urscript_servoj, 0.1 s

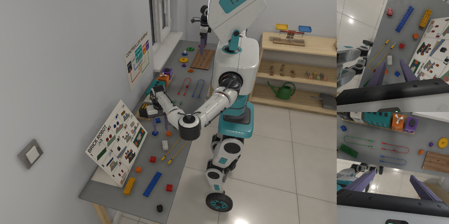R joints 94 96 -65 128 -72 113 -145, 270 -410 1095, 0 0 -100, 0 -100 0, 128. L joints 93 69 -98 121 88 -85 -8, 380 300 945, 0 0 -100, 87 50 0, 52. Torso joints 402. Base. Camera 66 1166 1897, 22 -71 -67, -96 -27 -3
servoj([1.6413, 1.6816, -1.1421, 2.2262, -1.2551, 1.9636, -2.5353]) # right
rq_move(0) # right
servoj([1.6187, 1.2033, -1.7027, 2.1126, 1.5366, -1.4858, -0.1417]) # left
rq_move(152) # left
set_torso([0.402])
set_base([0.000, 0.000, 0.0000])

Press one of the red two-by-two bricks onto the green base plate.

servoj([1.6132, 1.2183, -1.7052, 2.1149, 1.5306, -1.4807, -0.1625]) # left
set_base([0.000, 0.000, -0.0001])
